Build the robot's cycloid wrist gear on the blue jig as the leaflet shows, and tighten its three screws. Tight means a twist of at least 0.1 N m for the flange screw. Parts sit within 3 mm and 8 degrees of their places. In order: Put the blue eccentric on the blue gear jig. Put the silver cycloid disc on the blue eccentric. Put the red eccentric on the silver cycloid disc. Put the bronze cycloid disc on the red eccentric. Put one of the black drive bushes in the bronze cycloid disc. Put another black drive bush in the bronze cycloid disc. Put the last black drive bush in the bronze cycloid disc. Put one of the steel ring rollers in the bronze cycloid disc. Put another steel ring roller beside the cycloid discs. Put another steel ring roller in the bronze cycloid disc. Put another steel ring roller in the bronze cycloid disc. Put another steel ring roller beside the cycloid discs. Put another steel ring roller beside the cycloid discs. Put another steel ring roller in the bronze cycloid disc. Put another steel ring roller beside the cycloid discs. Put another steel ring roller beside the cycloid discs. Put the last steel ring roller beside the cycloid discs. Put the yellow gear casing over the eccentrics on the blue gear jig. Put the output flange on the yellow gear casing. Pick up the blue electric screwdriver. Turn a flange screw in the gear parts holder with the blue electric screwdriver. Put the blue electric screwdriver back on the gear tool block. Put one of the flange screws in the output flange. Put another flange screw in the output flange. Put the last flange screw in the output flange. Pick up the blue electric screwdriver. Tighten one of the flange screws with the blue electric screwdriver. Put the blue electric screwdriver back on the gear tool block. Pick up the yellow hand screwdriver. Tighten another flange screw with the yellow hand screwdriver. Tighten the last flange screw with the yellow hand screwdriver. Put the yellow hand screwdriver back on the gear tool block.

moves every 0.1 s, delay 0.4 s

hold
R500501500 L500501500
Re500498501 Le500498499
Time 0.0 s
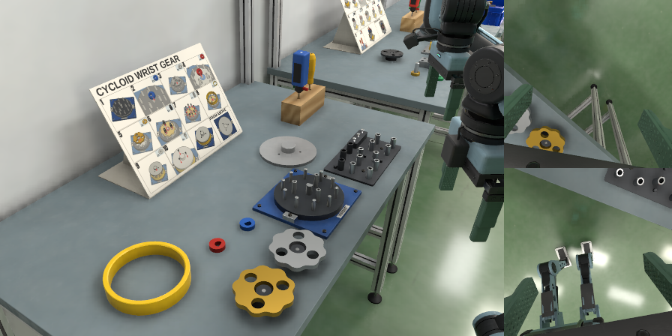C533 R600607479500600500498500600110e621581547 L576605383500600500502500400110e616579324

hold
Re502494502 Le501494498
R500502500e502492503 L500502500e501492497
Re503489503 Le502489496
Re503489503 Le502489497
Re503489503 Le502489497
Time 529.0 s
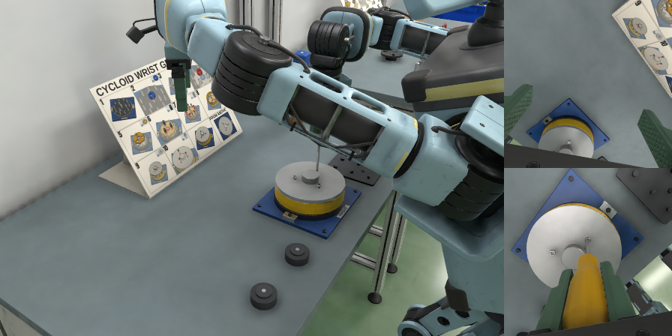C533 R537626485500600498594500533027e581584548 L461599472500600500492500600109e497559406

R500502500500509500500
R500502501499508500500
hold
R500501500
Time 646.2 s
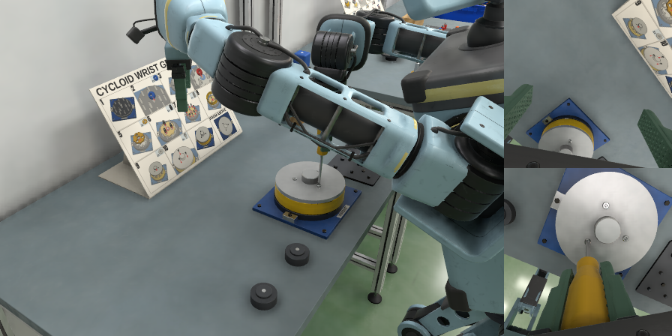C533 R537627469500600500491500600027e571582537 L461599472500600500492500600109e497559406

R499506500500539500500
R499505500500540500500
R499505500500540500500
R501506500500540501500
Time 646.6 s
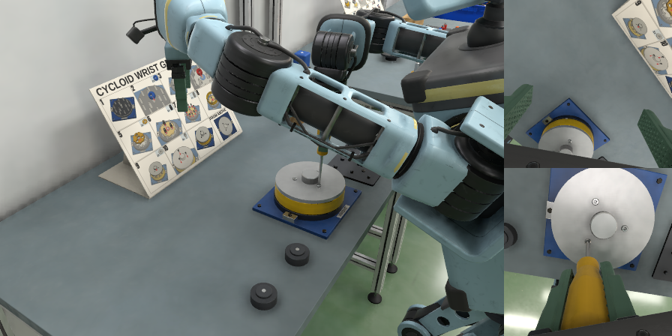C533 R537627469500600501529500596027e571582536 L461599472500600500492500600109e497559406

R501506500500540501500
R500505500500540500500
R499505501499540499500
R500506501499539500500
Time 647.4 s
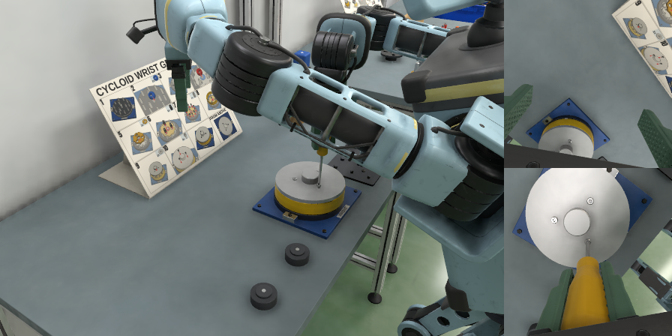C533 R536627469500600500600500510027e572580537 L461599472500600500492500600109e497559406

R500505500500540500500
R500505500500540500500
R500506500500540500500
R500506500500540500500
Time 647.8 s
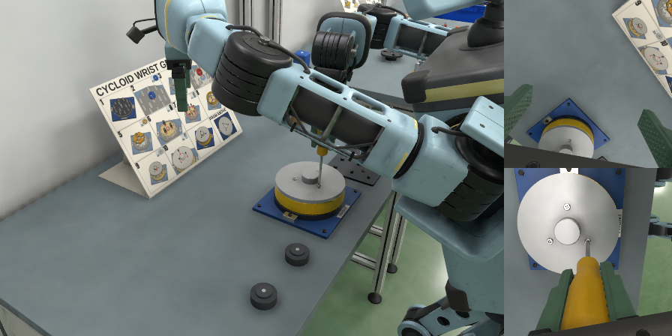C533 R536627468500600500588500453027e572578536 L461599472500600500492500600109e497559406

R500506501499540500500
R500505501499540500500
R500506500500539500500
R500506500500539500500
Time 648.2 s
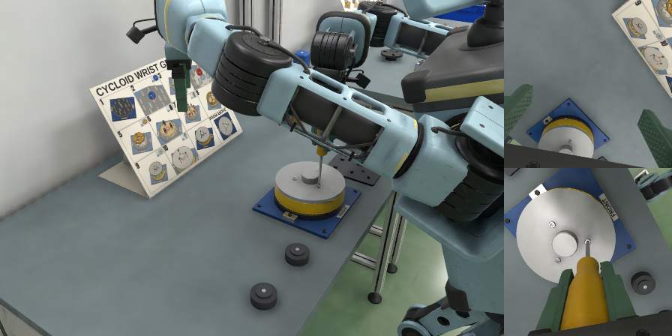C533 R536627468500600501547501412027e572577536 L461599472500600500492500600109e497559406

R500505499500540500500
R500505501499540500500
R500506500499540500500
R500506501499540500500
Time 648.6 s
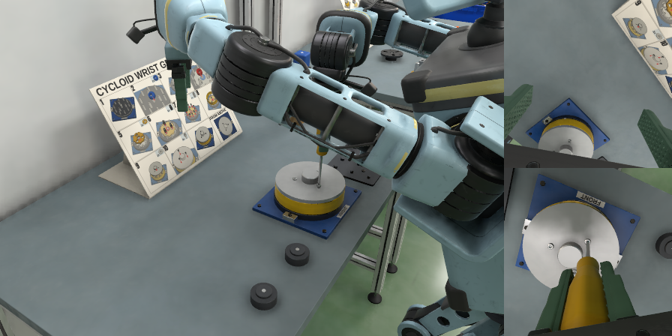C533 R536627469499600501490501400027e572575536 L461599472500600500492500600109e497559406

R500506499500540500500
R500505499500540500500
R500505500499537500500
R500506500499532500500
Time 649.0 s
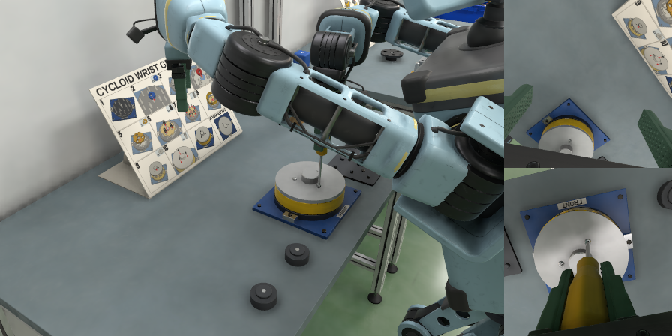C533 R536627469500600501436500423027e573574537 L461599472500600500492500600109e497559406

R500506501499523500500
R500506501499511500500
hold
hold
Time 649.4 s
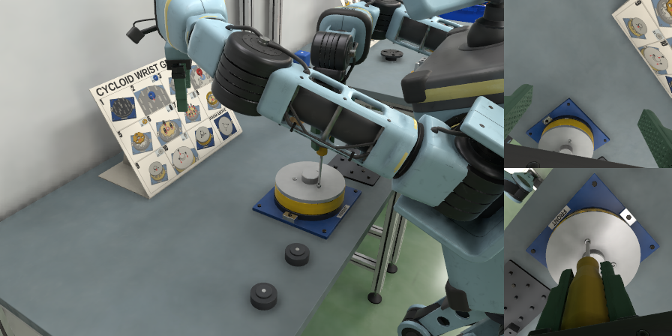C533 R536627469500600501405500469027e573572536 L461599472500600500492500600109e497559406

R500502500
R500499500
R500497500500496500500
R500496499500490500500
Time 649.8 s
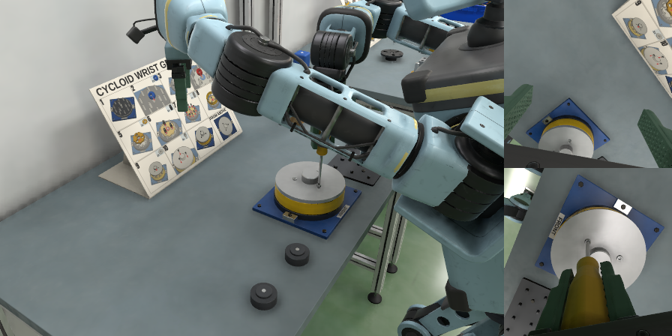C533 R536627469500600500401500483027e573572537 L461599472500600500492500600109e497559406

R500497500500483500500
R500499499501477500500
R499500499501467500500
R499500500500457500500
R500500500500453500500
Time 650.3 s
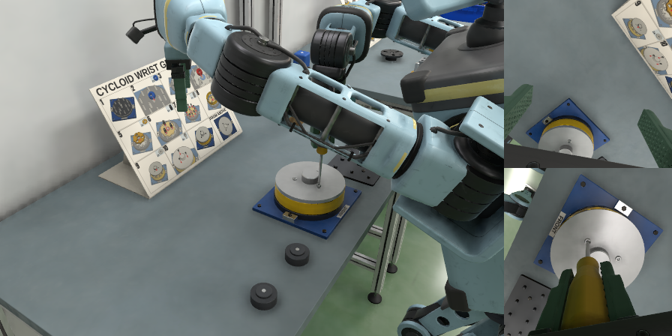C533 R536626469500600500404500473027e573572537 L461599472500600500492500600109e497559406

R501500500500453500500
R501500499500452500500
R500500499500452500500
R500501500500452500500
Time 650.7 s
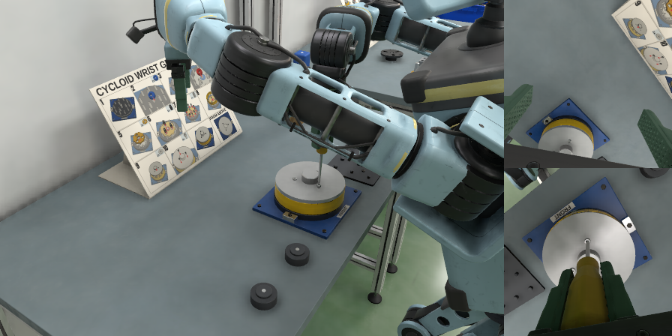C533 R536625469500600500431500427027e573574537 L461599472500600500492500600109e497559406

R499501500500452499500
R500500500500452500500
R500500499500452500500
R500500500500452500500
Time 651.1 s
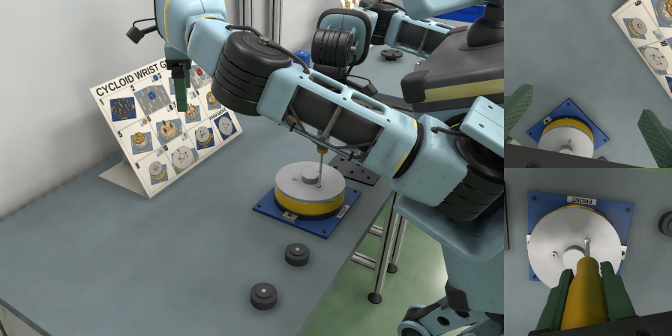C533 R536625469499600500496500400027e572577537 L461599472500600500492500600109e497559406

R501500500500452500500
R501500500500452500500
R500500500500453500500e499501499
R500500500500453500500
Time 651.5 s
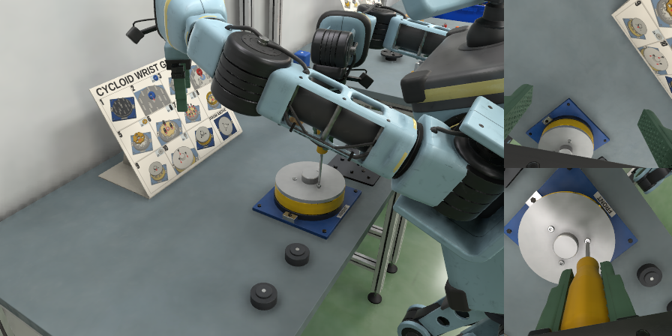C533 R536626469500600500563500422027e572580536 L461599472500600500492500600109e497559406

R500500500500452500500
R501500499501452500500
R501501499501452500500
R501500500500452500500
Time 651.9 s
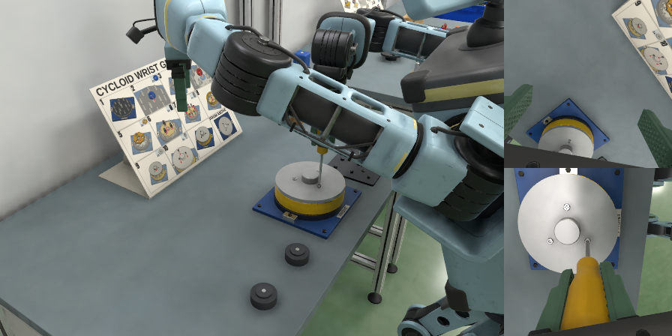C533 R536626469500600500598500482027e571581537 L461599472500600500492500600109e497560406

R500499501500452499500
R499499501500452499500
R500500500500452500500e501493501
R500500500500452500500e503487502
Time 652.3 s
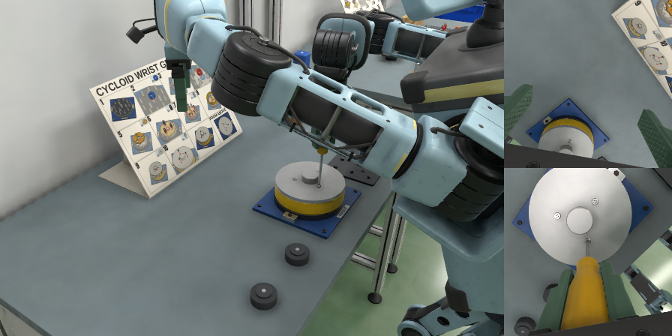C533 R537626468499600500585500552027e571583536 L461599472500600500492500600109e497560406

R501499501500454500500
R500500501500462500500
R500502501500472500500
R500502501500480500500
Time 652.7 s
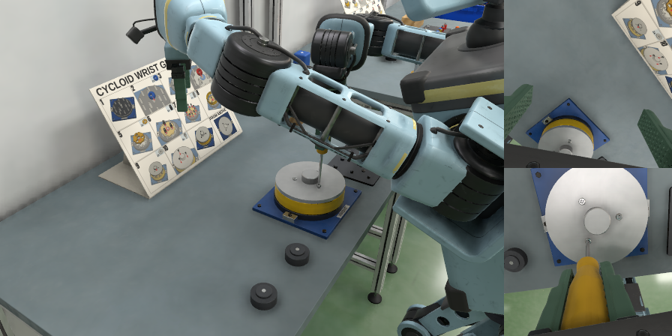C533 R537626469500600500530500595027e571581537 L461599472501600500492500600109e497560406

R501503501500487500500
R501502500500493500500
hold
R500500500
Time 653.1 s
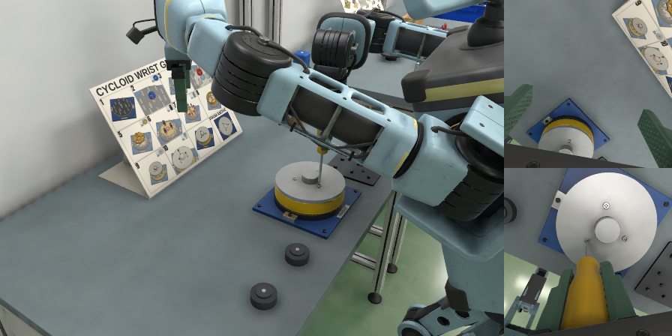C533 R537626469500600500479500598027e572582537 L461599472500600500492500600109e497559406

hold
R500501500
R500503500
R500505500
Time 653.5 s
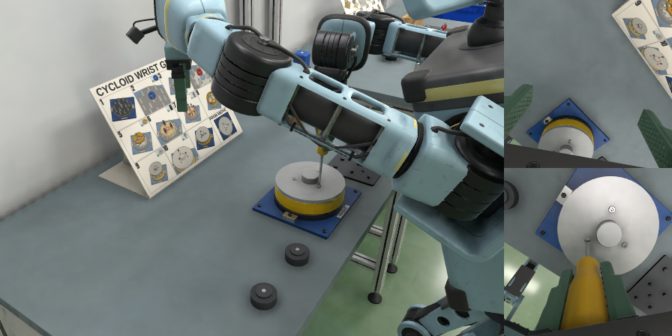C533 R537627469500600500470500595027e572583537 L461599472500600500492500600109e497559406

R500506501
hold
R500506500501504499500
R500506500501509499500
R501506500500516500500
R501506500500522500500
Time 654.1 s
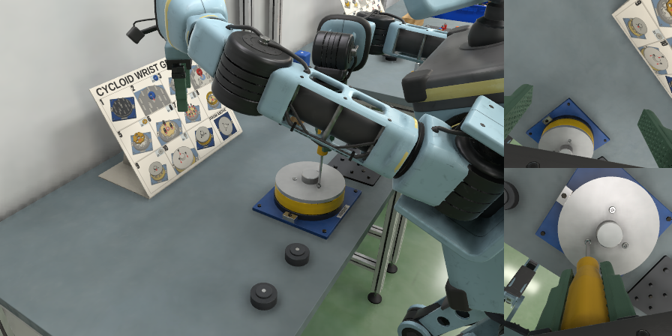C533 R537627469499600500470500595027e572583537 L461599472500600500492500600109e497559406

R500506500500530499500
R500505500500537499500
R500505500500539499500
R501506500500539500500
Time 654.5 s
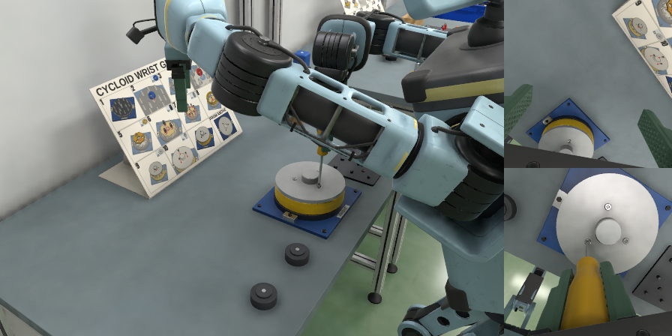C533 R537627469499600500491500600027e572583537 L461599472500600500492500600109e497559406

R501506500500540500500
R499506500500540499500
R500505500500540499500
R501506500500540500500
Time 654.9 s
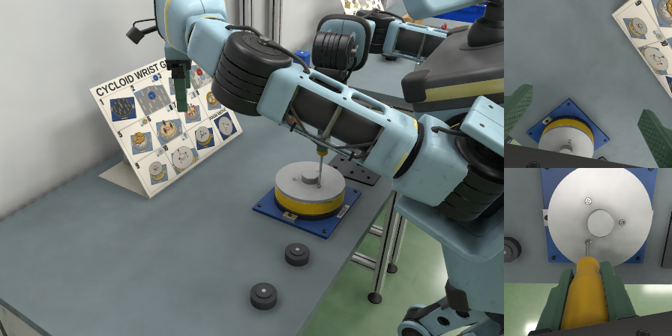C533 R537627469499600500545500589027e572582537 L461599472500600500492500600109e497559406

R501506500500540500500
R499506500500540499500
R499506500500540499500
R500506500500540500500
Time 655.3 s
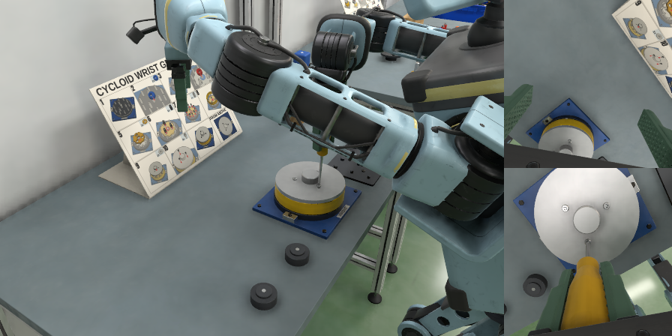C533 R537627469499600500587501549027e572581537 L461599472500600500492500600109e497559406

R500505500500540500500
R501506501499540500500
R501506501499539500500
R499506500500539499500
